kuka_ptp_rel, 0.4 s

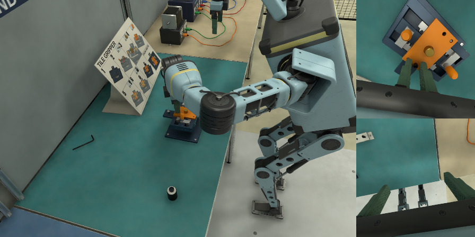R joints 138 36 -81 112 -65 103 -100, 409 -139 256, 0 0 -100, 0 -100 0, 110. L joints 131 54 -104 108 97 -86 80, 487 276 91, 0 1 -100, -45 89 1, 17. Torso joints 403. Base. Camera 176 1073 880, 26 -66 -70, -95 -30 -7

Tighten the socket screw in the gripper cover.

R: PTP_REL {A1 0.84, A2 -0.01, A3 -0.23, A4 -0.14, A5 0.47, A6 -0.03, A7 -0.07}
L: PTP_REL {A1 2.20, A2 0.20, A3 -2.03, A4 0.40, A5 0.83, A6 1.10, A7 46.94}
SET_torso({t1 -2.6})
